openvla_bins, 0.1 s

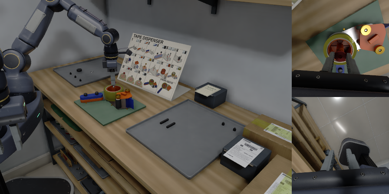R -329 119 571, 0 88 47, -94 16 -30, 30. L -165 -81 1195, 0 88 47, 14 47 -87, 29. Base. Camera 607, 0 -88 -47

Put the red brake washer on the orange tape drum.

128 128 128 128 128 128 69 128 129 129 128 128 128 45 128 128 128
